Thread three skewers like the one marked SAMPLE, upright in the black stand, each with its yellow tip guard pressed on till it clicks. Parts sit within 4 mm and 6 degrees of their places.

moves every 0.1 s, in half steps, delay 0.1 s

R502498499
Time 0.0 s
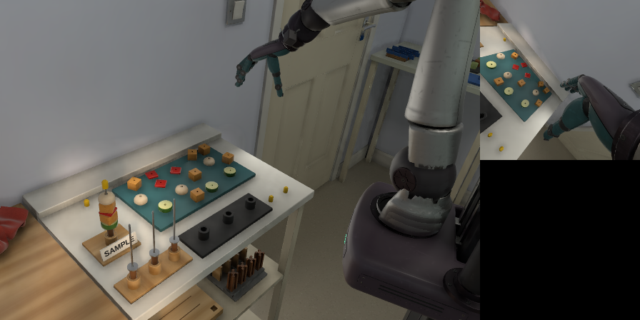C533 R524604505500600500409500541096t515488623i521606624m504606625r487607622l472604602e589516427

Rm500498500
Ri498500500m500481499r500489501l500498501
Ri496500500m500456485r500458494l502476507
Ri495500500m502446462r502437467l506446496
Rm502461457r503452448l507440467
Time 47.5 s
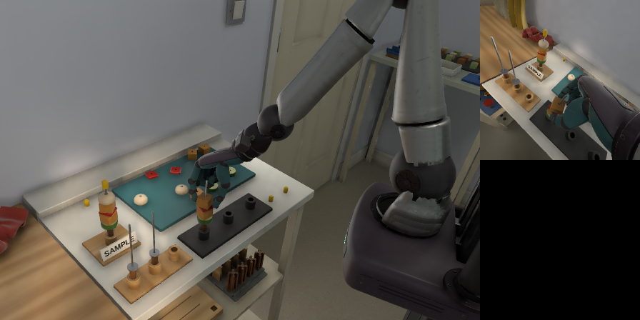C533 R495644435487595471409500541025t515519625i515575626m506543572r490542562l478540556e575522441

R503514549500486500500t500499500m500500502r500500502l501499502e522530588
R494520566500480500500l500500501
R480528580501474502500r500499501l500501501
R467532590501472502500r500499501
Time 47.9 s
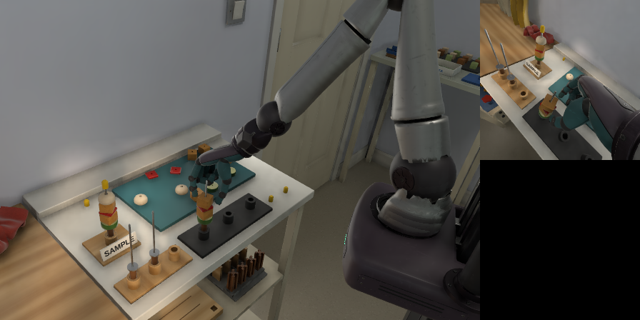C533 R495646441490595470406501534028t515517625i515576626m506543574r490542564l479538558e578526452

R457536596501470502500l500501501
R452538600501470502500r500499501
R449538597500472503500
R449538590500472503500
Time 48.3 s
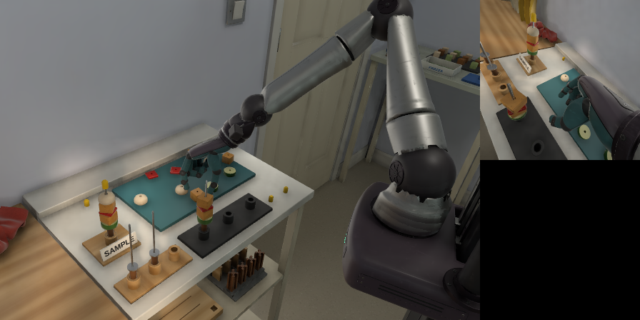C533 R488652458495595470401501517028t515517625i515576626m506543574r490541565l478539559e588551484

R452536577501474502500
R458532567501478502500
R469524548501484502500
R479516532500490500500
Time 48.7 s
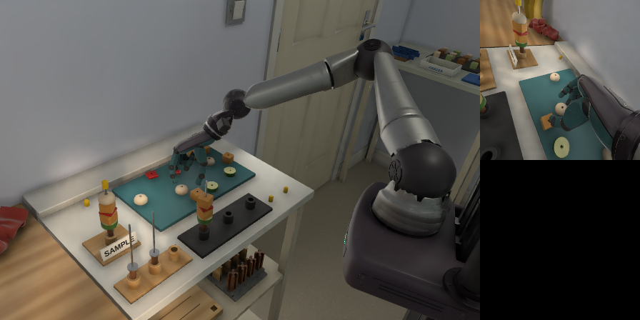C533 R480659472499595469400500501028t515517625i515576626m506543574r490540566l478539559e590579497

R490508516500494500500
R494502505
hold
R500498497
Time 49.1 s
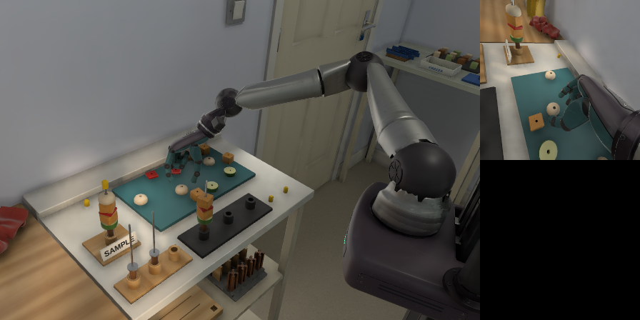C533 R477661477501595469400500496028t515517625i515576626m506543574r490540566l478539559e588585499

hold
R502500499
R500508497
R500518497
R499528496
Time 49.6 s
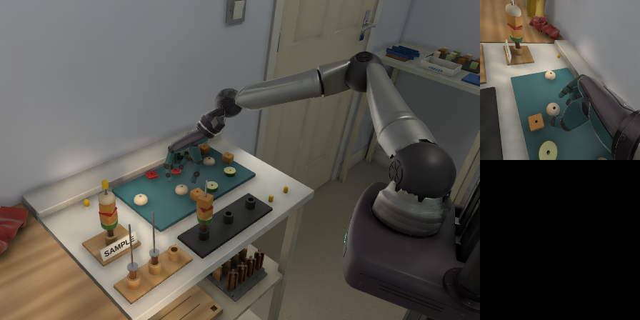C533 R477661477501595469400500496028t515517625i515576626m506543574r490540566l478539559e588585499

R499536496t500506500i500494500
R500534497
R502526499t500505500i500494500
R502512499503500500500t500505500i500494500
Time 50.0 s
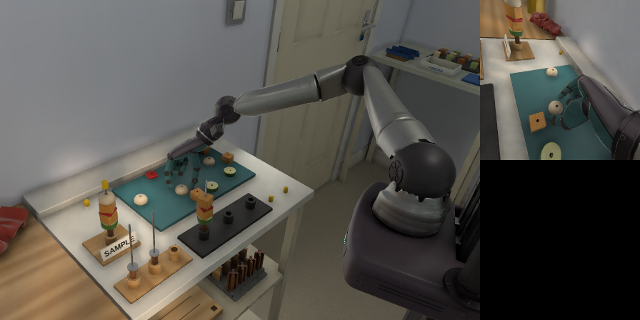C533 R476668476501595469400500496021t515522625i515572626m506543574r490540566l478539559e586589499

Rt500505500i500494500
Rt500502499i500497499
R502502499500500500500t500506498i501493498m500500498r500500498l501500499
Rt500507498i501492498m500500497r500500497l501500497
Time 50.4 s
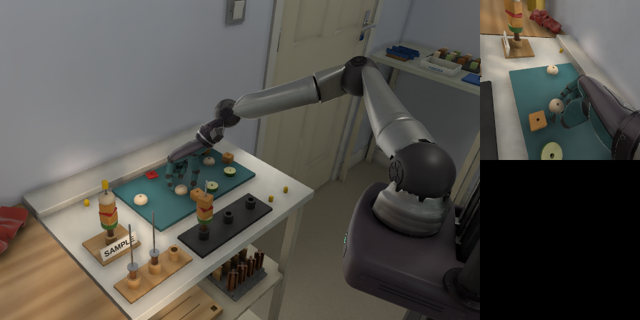C533 R477668476501595470400500496018t515523625i515569626m506543574r490540566l478539559e586588499

Rt500508499m500500497r500500497
Rm500500497r500500497l500500497
R502498499m500500497r500500497
R500494497m500500497r500500497l500500498
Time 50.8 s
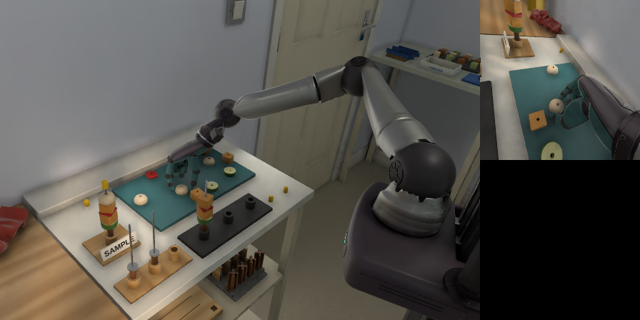C533 R477669476501595470400500496018t515523624i515568625m506544570r490540562l479540556e586589499

R500486497m500500497r500501497l501501498
R500472497e504490499
R503460495m500500497l500501498e509482498
R511444481500504500500e512456493
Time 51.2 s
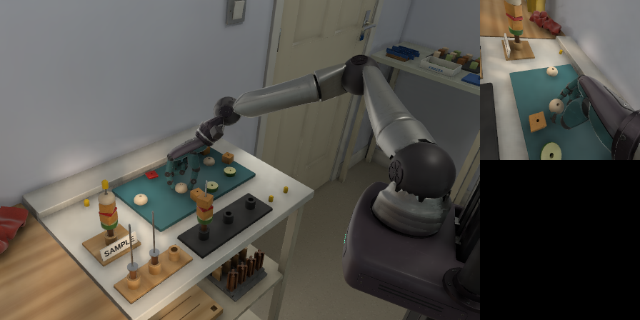C533 R476666476501595470400500496018t515524625i515569625m506544567r490541559l479541553e586588499

R518430462500508500500m500501498r499501499e517430486
R528416439500512500500e523398474
R534408424500516500500e522376460
R539404415500518500500e521358443
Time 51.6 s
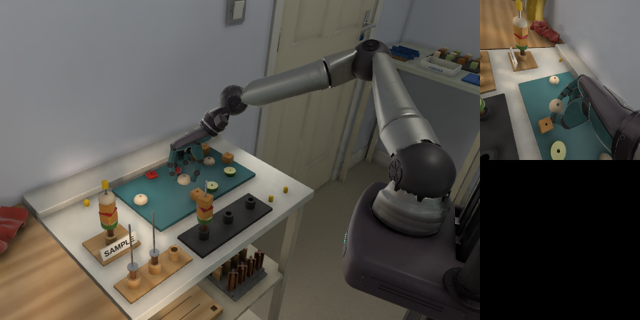C533 R480652468499595470400500503018t515524625i515568625m506545564r490541558l478541552e590571495

R543404409500520500500e521352427
R543406407500520500500e521354411
R543410407500520500500e523364397
R541418413499520498500e524382396
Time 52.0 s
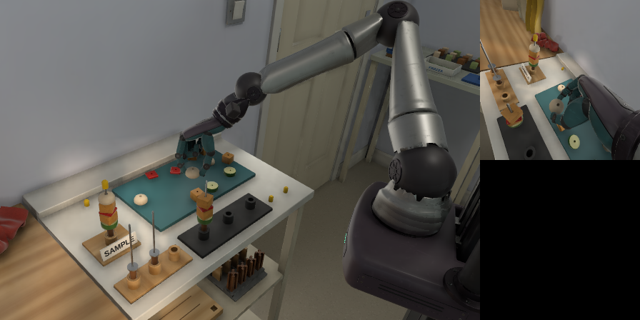C533 R486637454495595471401499513018t515524625i515568625m506545564r490541558l478541552e593551485

R537430422499516498500
R528450439499512498500
R520468458500508500500
R512484477
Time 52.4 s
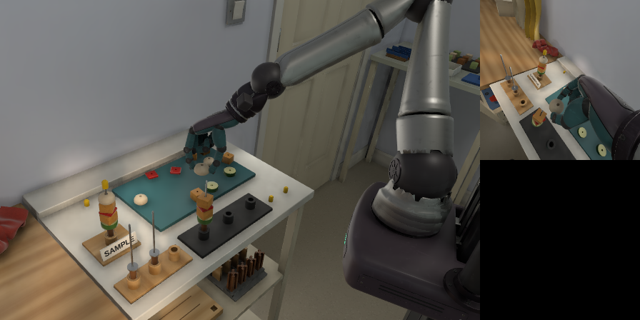C533 R492626442493595471403500523018t515524625i515568625m506545564r490541558l478541552e597533468

R507492489
hold
hold
hold
R504500492
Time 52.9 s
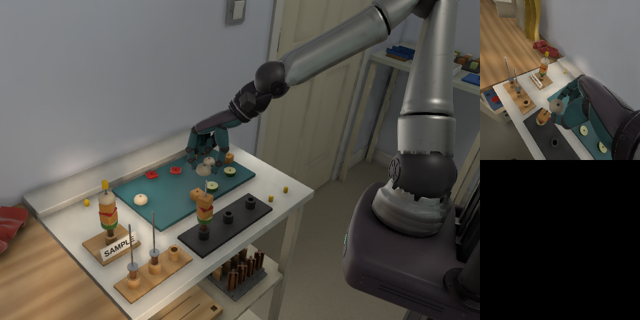C533 R493625440493595471403500524018t515524625i515568625m506545564r490541558l478541552e598530463

R507500484
R512502477
R512504477
R509510483
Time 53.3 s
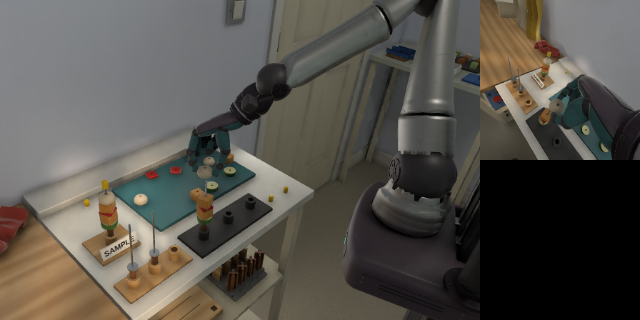C533 R494625437492595471403500524018t515524625i515568625m506545564r490541558l478541552e598529462

R505514491
R502518496
R503524498
R502536499
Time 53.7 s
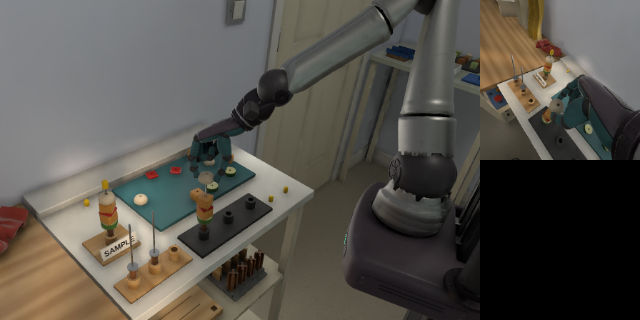C533 R494628435493595471403500524018t515524625i515568625m506545564r490541558l478541552e596527459

R502548499
R502548499
R503540500t501506499i501495499
R503526500t500502500i500498500
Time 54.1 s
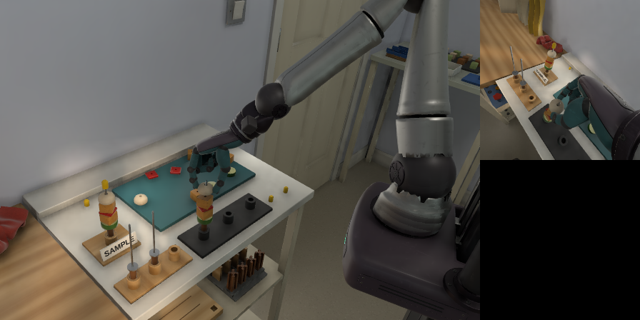C533 R494635435493595471403500524018t515524625i515569625m506545564r490541558l478541552e590526457

R503516500t500499500i500501500
Rt500497500i500503500
Rt500495500i500505500
Rt500494500i500506500m500499504r500500502l500498502
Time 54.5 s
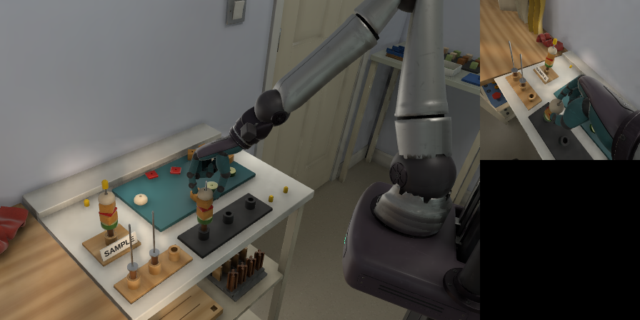C533 R494638435493595471403500524022t515521625i515571626m506545564r490541558l478541552e586526456

Rt500497500m500500506l501498503
Rm500500506r500499506l500499505
R502498503m500500505
R504494515503496500500m500499504r500499505l500500503
